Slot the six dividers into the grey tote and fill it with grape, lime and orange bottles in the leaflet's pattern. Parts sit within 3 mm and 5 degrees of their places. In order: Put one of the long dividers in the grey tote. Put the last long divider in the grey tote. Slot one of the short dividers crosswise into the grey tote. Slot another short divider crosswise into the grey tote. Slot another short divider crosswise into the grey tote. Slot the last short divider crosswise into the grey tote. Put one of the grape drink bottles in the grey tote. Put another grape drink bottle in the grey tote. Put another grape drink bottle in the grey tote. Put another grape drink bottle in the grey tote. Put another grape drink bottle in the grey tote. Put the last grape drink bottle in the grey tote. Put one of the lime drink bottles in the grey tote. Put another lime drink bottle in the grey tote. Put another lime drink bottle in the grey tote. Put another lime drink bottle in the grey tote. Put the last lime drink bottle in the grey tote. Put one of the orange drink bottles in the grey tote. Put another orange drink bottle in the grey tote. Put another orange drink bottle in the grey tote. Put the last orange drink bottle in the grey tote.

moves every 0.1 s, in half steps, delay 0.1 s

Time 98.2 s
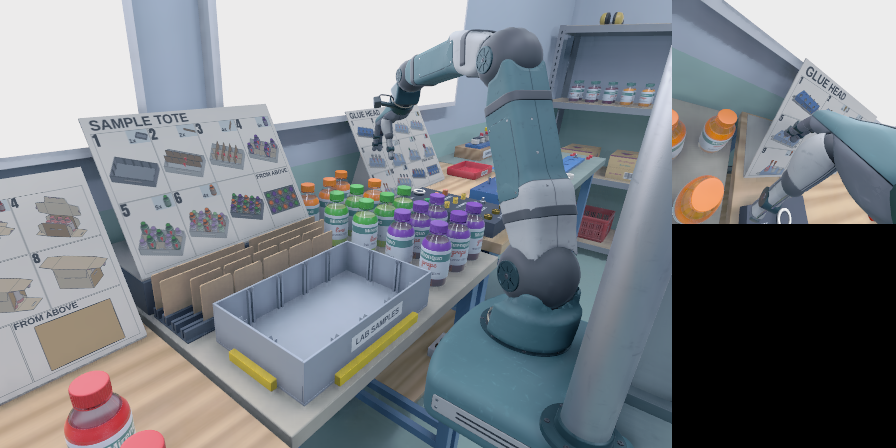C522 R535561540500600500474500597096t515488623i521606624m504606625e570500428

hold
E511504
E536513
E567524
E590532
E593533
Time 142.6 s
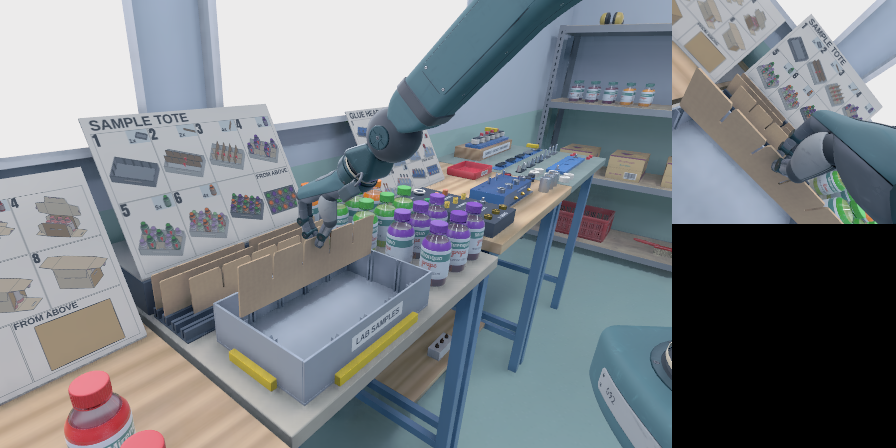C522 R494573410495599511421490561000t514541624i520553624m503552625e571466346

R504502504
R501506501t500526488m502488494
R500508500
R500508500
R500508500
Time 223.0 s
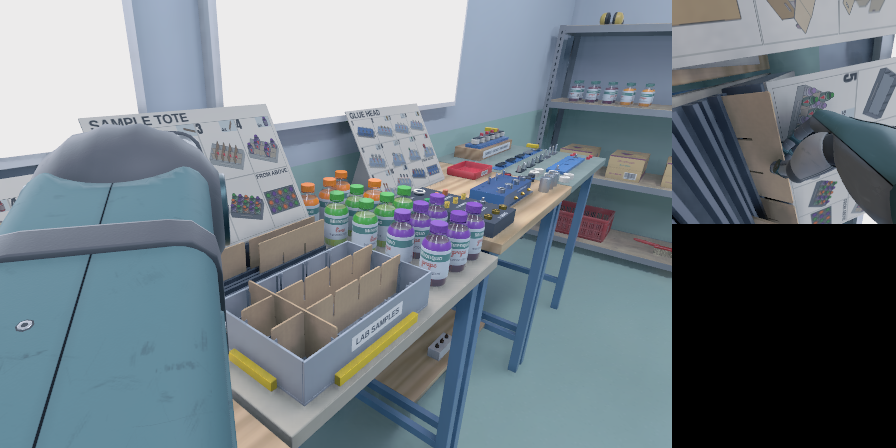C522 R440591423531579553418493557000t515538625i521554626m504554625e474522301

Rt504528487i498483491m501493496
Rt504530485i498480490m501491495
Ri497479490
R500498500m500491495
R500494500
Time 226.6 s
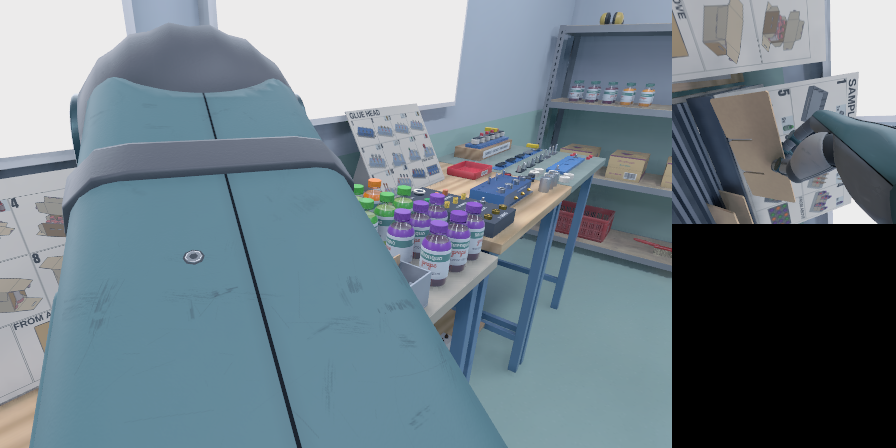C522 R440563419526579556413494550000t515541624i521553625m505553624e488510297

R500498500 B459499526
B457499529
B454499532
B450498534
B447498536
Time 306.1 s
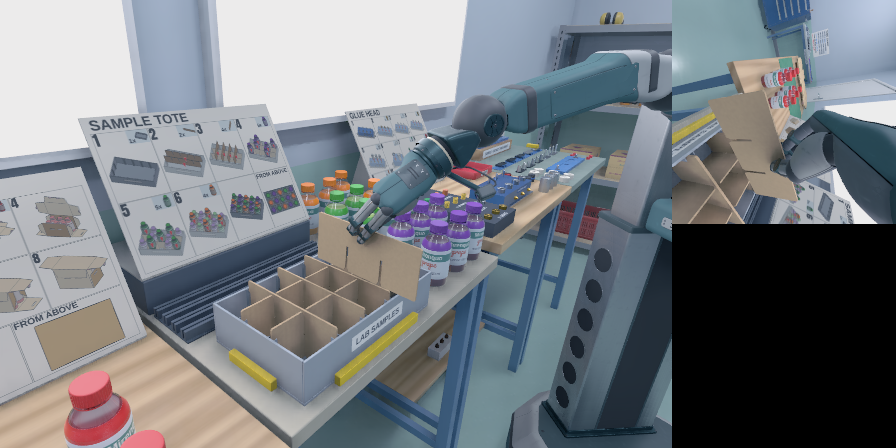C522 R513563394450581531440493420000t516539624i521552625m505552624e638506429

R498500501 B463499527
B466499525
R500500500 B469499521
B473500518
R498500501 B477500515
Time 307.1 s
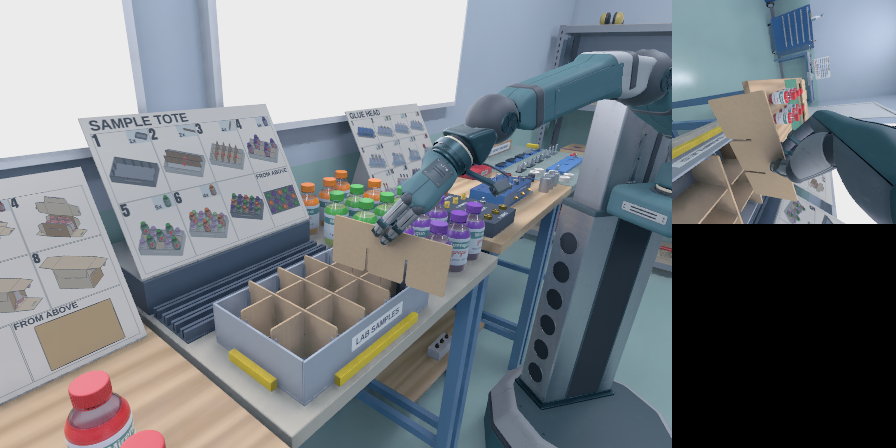C522 R521563395446581523453493412000t516539624i521552625m505552624e639506448

hold
hold
hold
Rt502515494m500496498
hold
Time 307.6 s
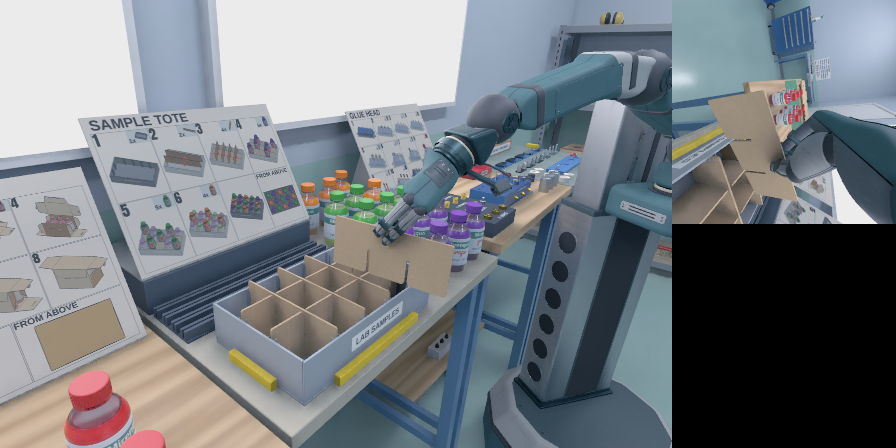C522 R522563394445581522454493412000t516539624i521552625m505552624e639506448

hold
hold
R499500507
R499502514500502500500
R497502527499504498500
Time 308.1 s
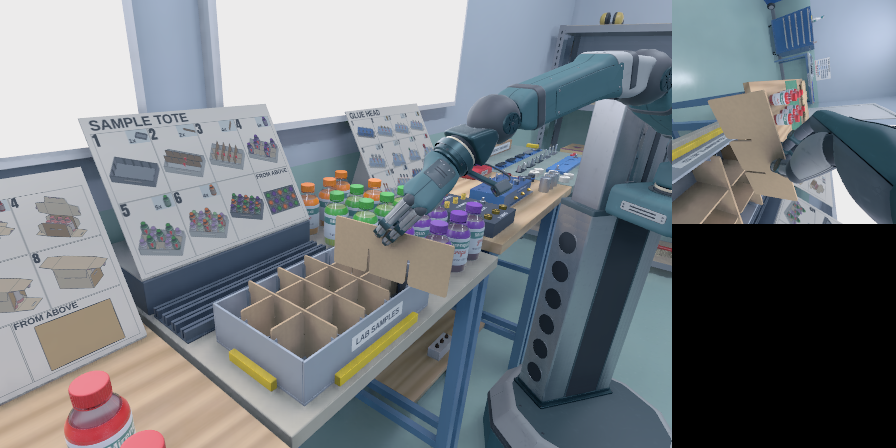C522 R522563395445581522453493412000t516540624i521552625m505553625e639506448

R494502538499506498500
R492502543500506500500
R493504545500506500500
R493504545499508498500
R491504546499508498500
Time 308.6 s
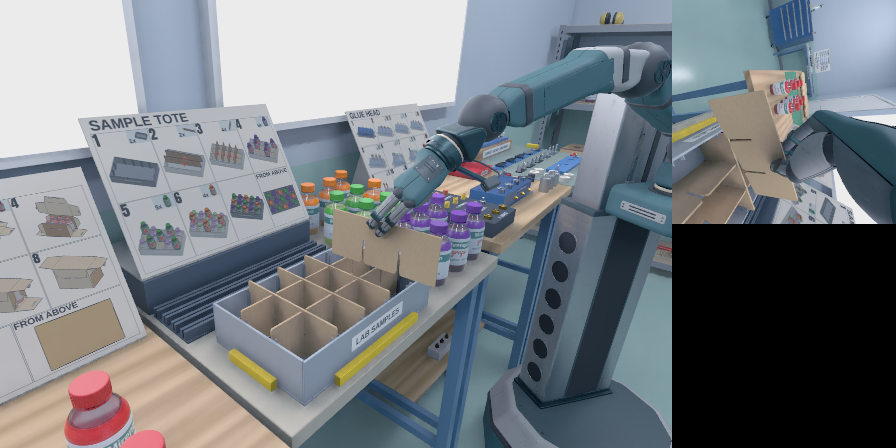C522 R520564405447581525448493415000t516540624i521552625m505553625e639503452

R492502548500508500500
R494502547500506500500
R493502545500506500500
R491504546499508498500
R492506543499508498500
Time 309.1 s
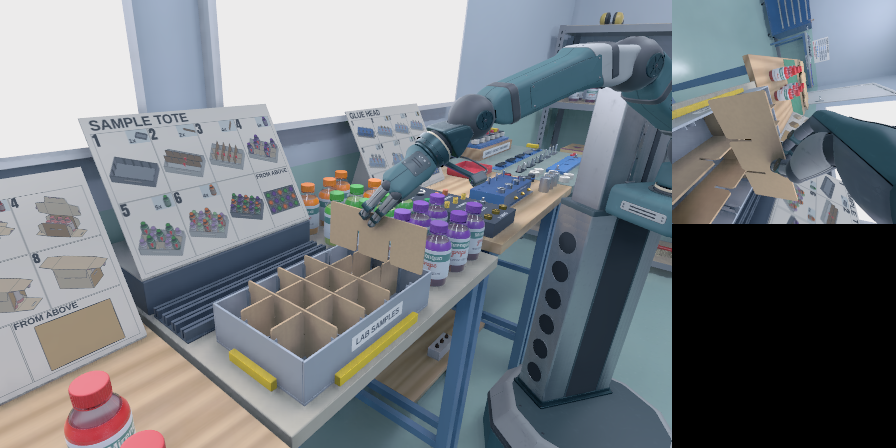C522 R518565418450582528443493418000t516540624i521552625m505553625e639501457

R494510538
R497512524502504499500
R498512513
R499510507
R500506504
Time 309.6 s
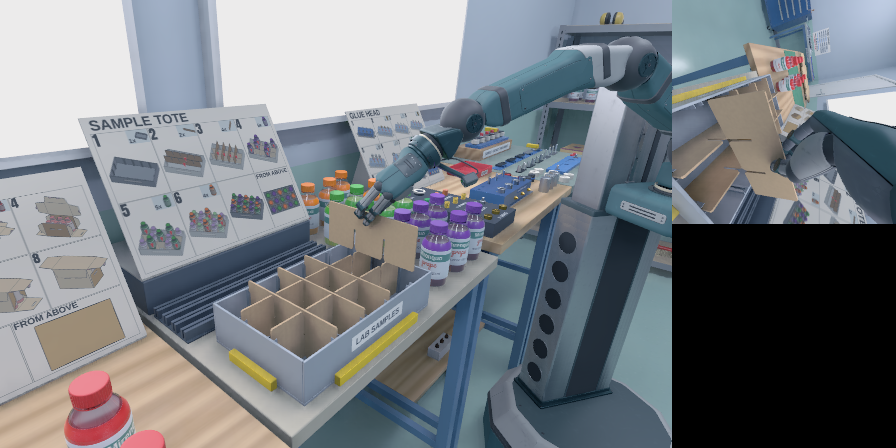C522 R516568425452582530440493421000t516540624i521552625m505553625e638500460

hold
R500502500
hold
hold
hold
R496502497
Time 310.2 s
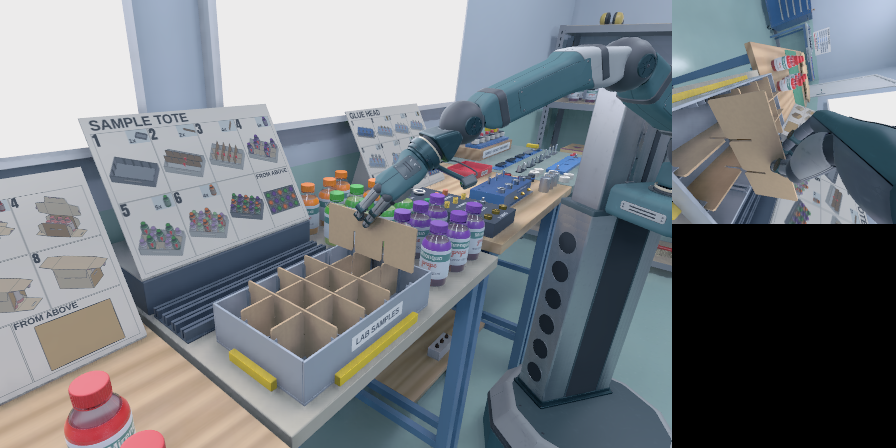C522 R516569425452582530440493421000t516540624i521552625m505553625e638501460

R495504496
R495506496
R499508498
R502510499
R502510499
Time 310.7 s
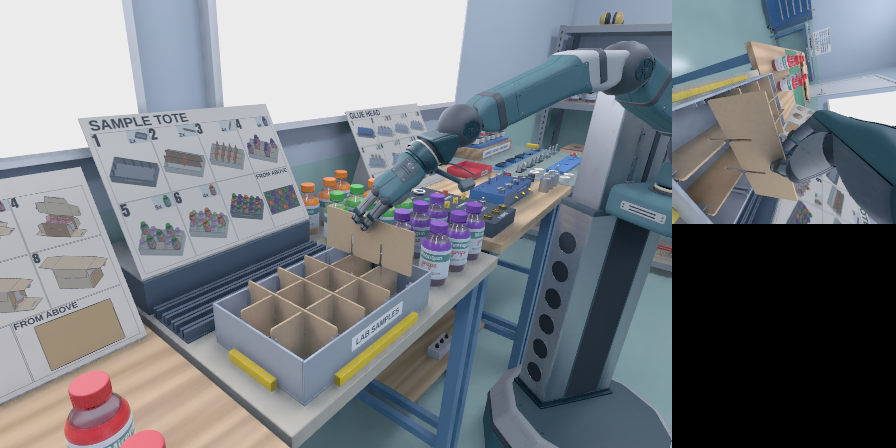C522 R516571424452582530440493420000t516540624i521552625m505553625e637502459

R499510498
R500510500
R500510500
R500508500
hold
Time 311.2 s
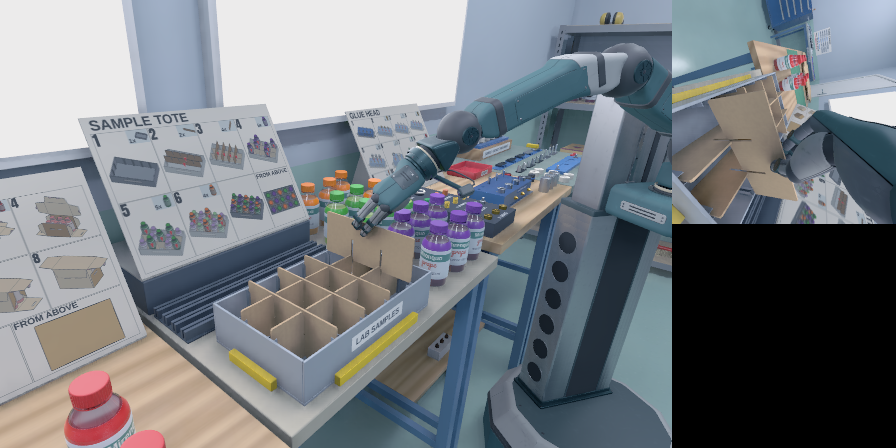C522 R516573424452582530440493420000t516540624i521552625m505553625e636503459

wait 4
R502502499
R503504501
R501506502
R500506500
R500506500
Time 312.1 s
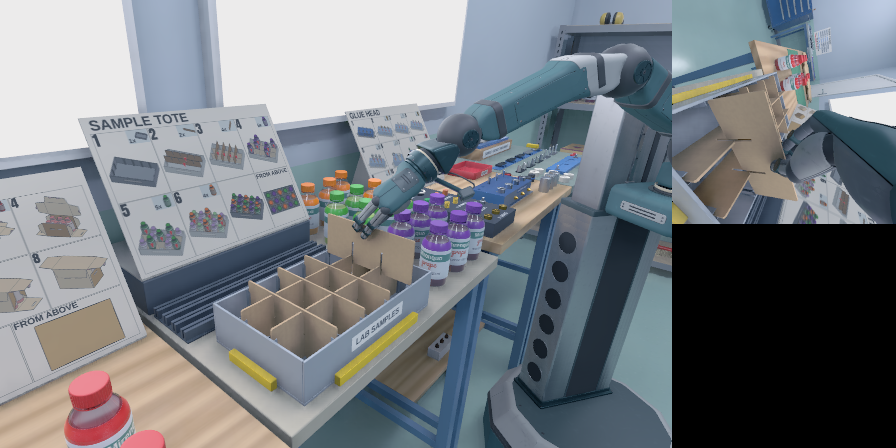C522 R516575424452582530440493420000t516540624i521552625m505553625e636504459

R502506499
R500506500
R500506500
R500506500
R500506500
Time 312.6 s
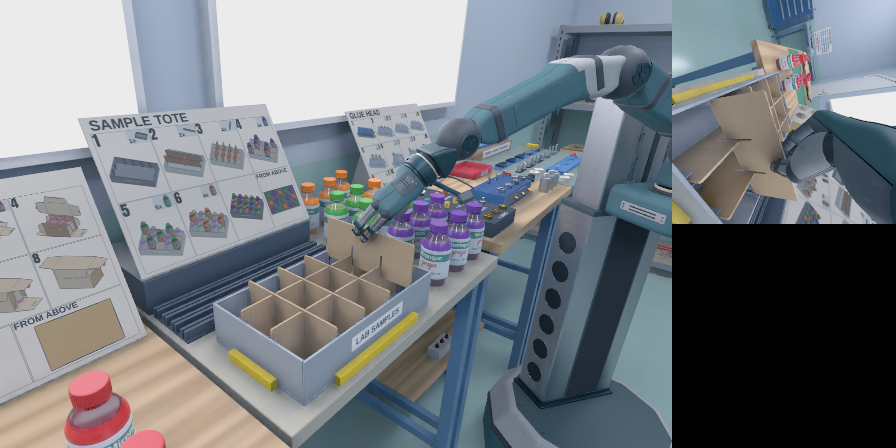C522 R516576424452582530440493420000t516540624i521552625m505553625e636504459

R500504500
hold
hold
R502504499
R502508499
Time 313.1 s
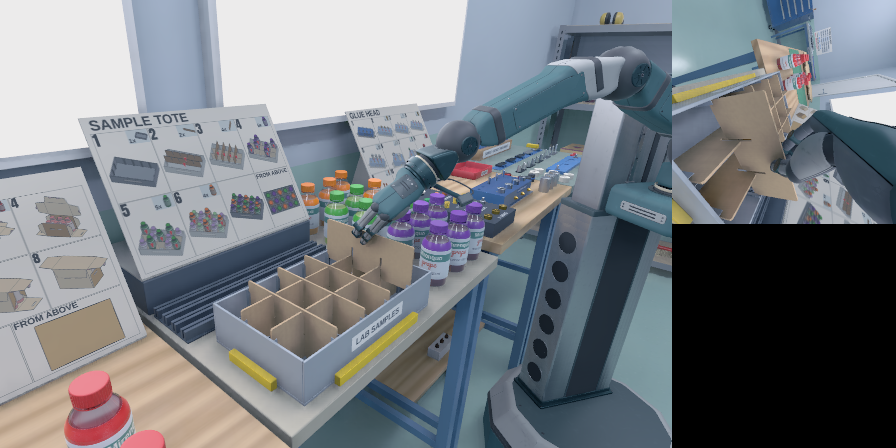C522 R516577424451582530440493420000t516540624i521552625m505553625e636505459

R500510500
R501510502
R501510502
R500512500
R500512500
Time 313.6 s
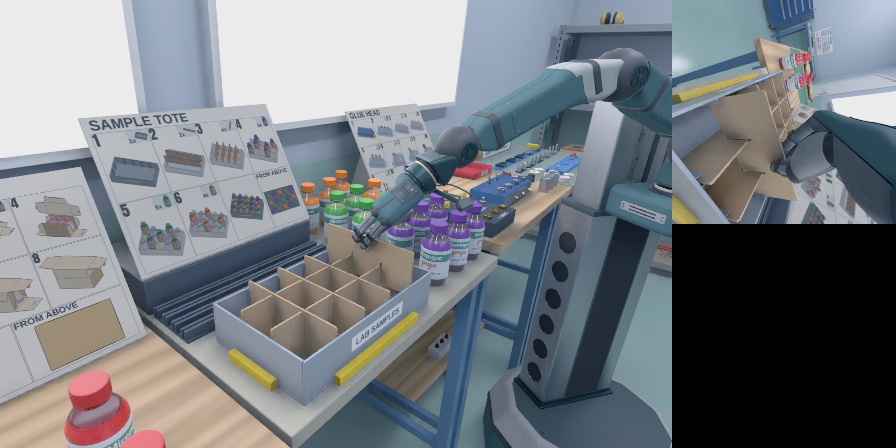C522 R516580424452582530440493421000t516540624i521552625m505553625e635506459

R500510500
R500510500
R500510500
R500512500
R502512499
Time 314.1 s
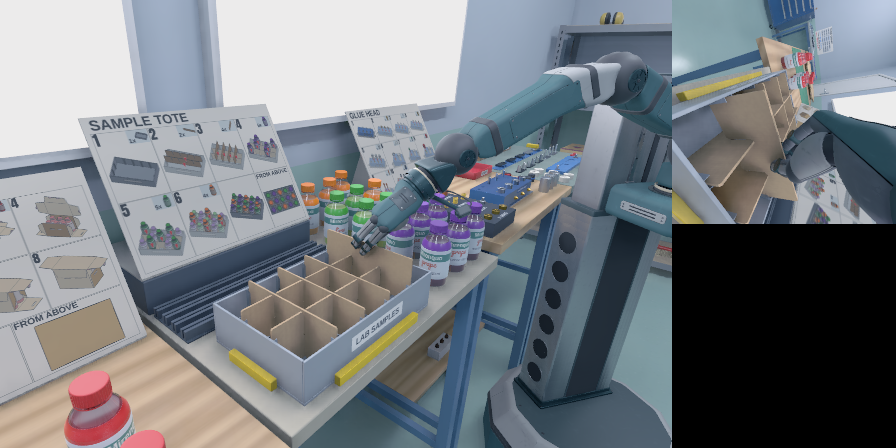C522 R516583424451582530440493421000t516540624i521552625m505553625e634507459

R502512499
R502512499
R500512500
R500510500
R501508502
